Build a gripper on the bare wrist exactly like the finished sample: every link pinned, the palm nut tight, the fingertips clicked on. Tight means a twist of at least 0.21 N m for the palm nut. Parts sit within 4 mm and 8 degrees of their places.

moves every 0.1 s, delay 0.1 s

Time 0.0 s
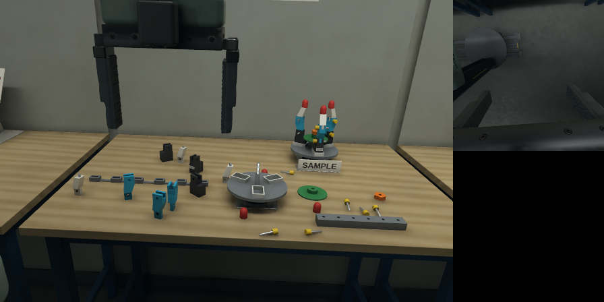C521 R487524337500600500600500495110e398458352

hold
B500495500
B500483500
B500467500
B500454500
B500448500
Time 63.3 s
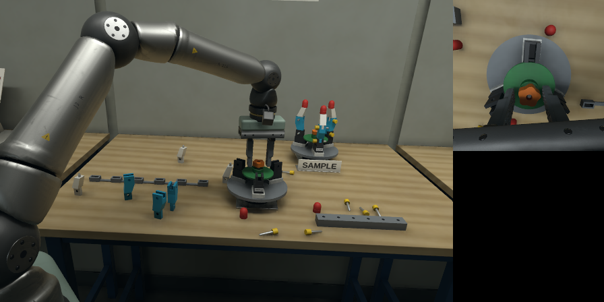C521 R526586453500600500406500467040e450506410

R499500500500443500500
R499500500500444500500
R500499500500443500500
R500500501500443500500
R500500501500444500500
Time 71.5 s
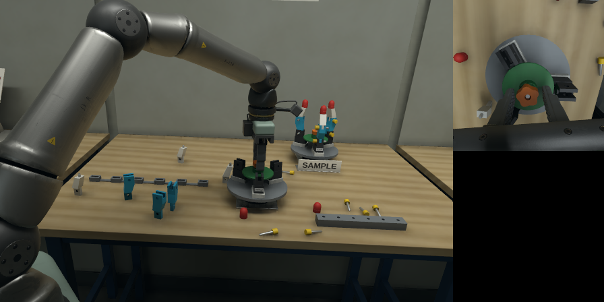C521 R526587453501600500529500404040e456501401

R501500500500444500500
R500500500500443500500
R500500500500443500500
R500500500500444500500
R500500500500444500500
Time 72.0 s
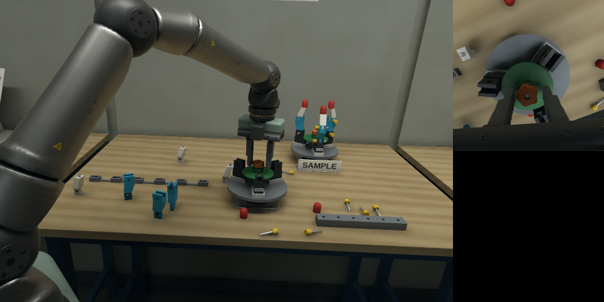C521 R526587453500600500598500482040e462500395

R500500500500443500500e507500494
R500500501500443500500
R500500501500444500500
R501500500500444500500
R500500500500443499500
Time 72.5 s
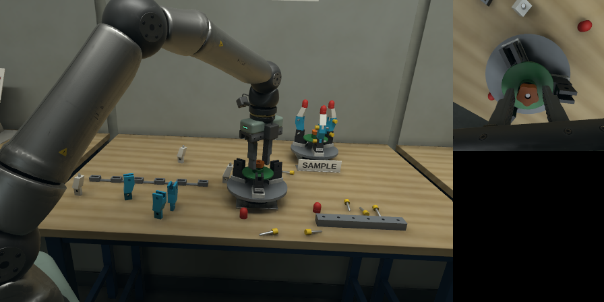C521 R526587453500600500553500585040e467500391

R499500500500443499500
R499499499500444500500
R500500500500448500500
R500500500500454500500
R500500500500469500500
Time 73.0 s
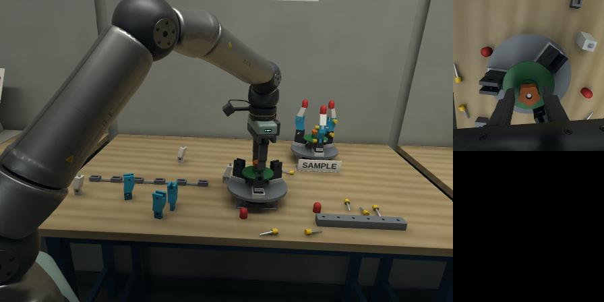C521 R526587453500600500466500594040e472500386

R500500500500484500460
R500500500500493500500
hold
hold
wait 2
R500500500500505500500
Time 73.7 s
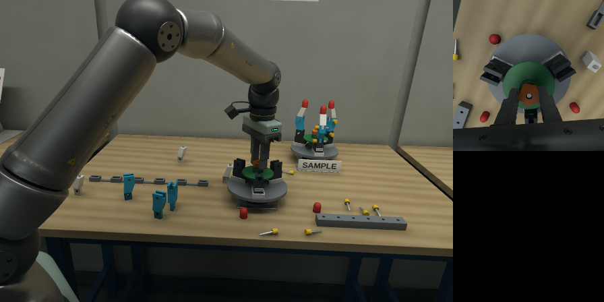C521 R526587453500600500452500588029e473501385

R500500500500511500500
R499501499500524500500
R499501499500537500500
R499501499500546501500
R499501500500551500500
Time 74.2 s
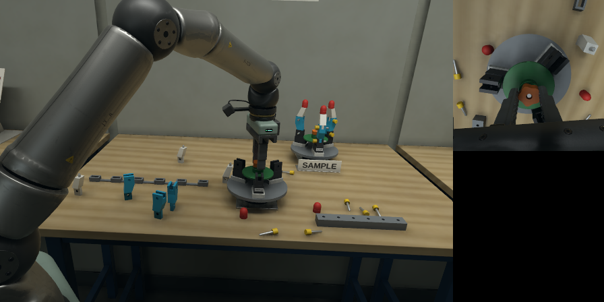C521 R526587453500600500495500600029e470500387

R499501500500553500500
R499501500500553500500e488499510
R499501500500552500500
R499501500500552500500
R499501500500553500500
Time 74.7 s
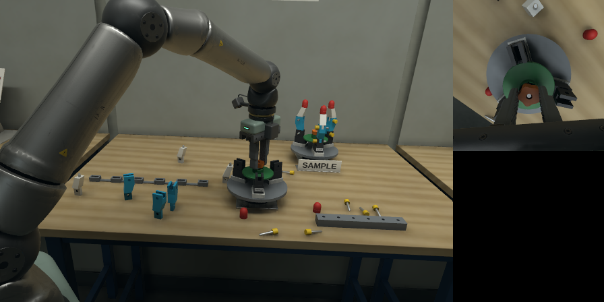C521 R525587453500600500587500549029e464499392

R499501500500553500500
R499501500500552500500
R499501500500552500500
R500501500500553500500
R500501500500553500500e489502511
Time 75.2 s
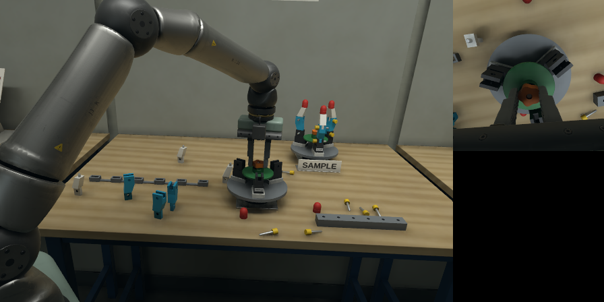C521 R525587453500600500592500462029e460500397

R500501500500553500500
R500501500500553500500
R500501500500552500500
R500501500500552500500
R500501500500553500500
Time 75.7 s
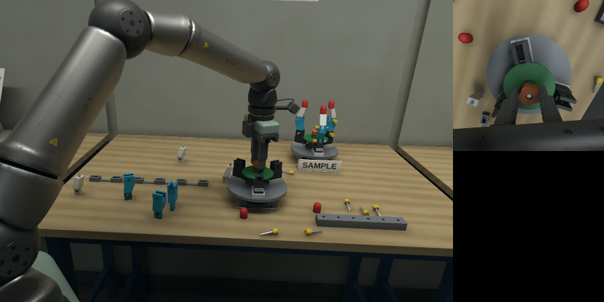C521 R525587453500600500516500401029e455502403

R500501500500553500500
R500501500500552500500
R500501500500552500500e490507512
R500501500500553500500
R500501500500553500500
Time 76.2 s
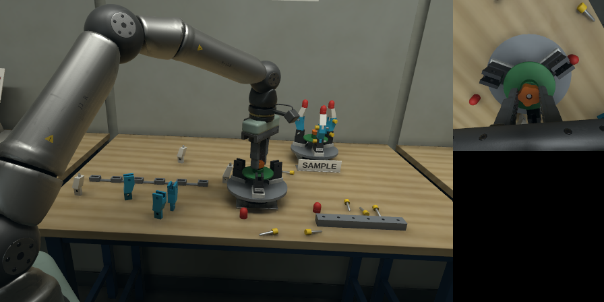C521 R526587453500600500425500434029e451505409

R500501499500552500500
R500501499500552500500
R500501499500549500500
R500501499500542500500
R500501500500529500500
